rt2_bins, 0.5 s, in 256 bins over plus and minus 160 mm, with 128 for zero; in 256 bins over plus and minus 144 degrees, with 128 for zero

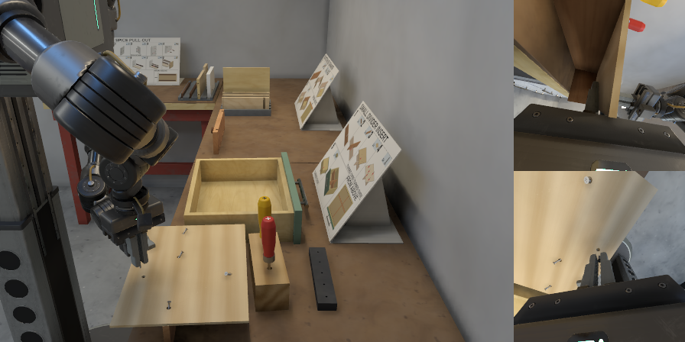R 280 -279 937, 0 1 -100, -71 -71 -1, 7. L 269 -172 888, 69 -73 0, 0 0 100, 5. Base. Camera 531 -995 1469, -1 91 -42, 100 2 0

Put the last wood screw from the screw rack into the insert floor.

0 131 126 117 128 128 128 255 128 128 128 128 128 128 255 128 128 128
